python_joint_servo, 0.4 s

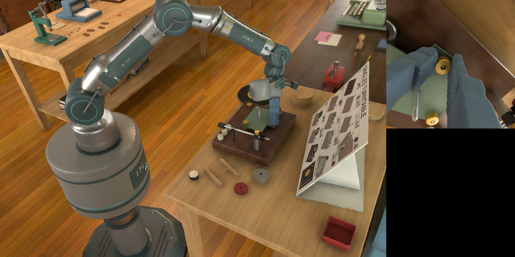R joints -23 48 78 -16 58 -154, 643 197 71, 3 -23 -97, 9 -97 24, 18. Torso joints 138. Base. Camera 662 -810 876, -24 73 -63, 97 23 -10
arm.servo_j([-0.400, 0.839, 1.370, -0.273, 1.009, -2.684])
arm.gripper.move(0.018)
torso.move(0.138)
base.move(0.000, 0.000, 0.000)

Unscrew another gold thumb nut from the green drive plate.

arm.servo_j([-0.397, 0.844, 1.362, -0.273, 1.028, -2.673])
arm.gripper.move(0.029)
